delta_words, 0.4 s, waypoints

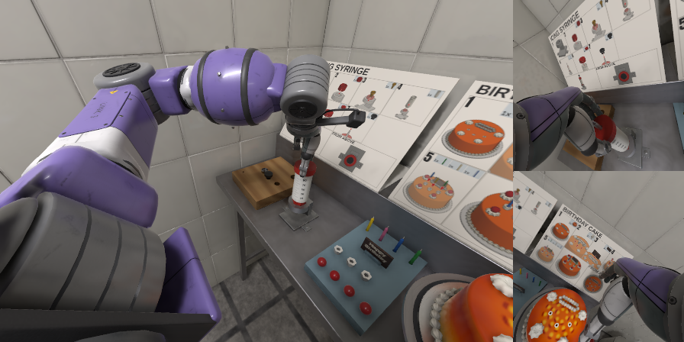R 360 74 37, 0 100 0, 85 0 53, 96, tips 15 -12 123, 21 106 124, 4 106 125, -13 107 122. L 119 265 403, -1 100 0, -32 0 -95, 46, tips 15 -15 124, 23 -76 126, 6 -75 125, -10 -42 56. Base. Head 58 35. Camera 459, 0 58 82, 100 0 0

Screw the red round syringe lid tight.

R right 1 L right 1 near 1 cw 50 close 15t500481497i499509498m500509497r500500500 B500500500
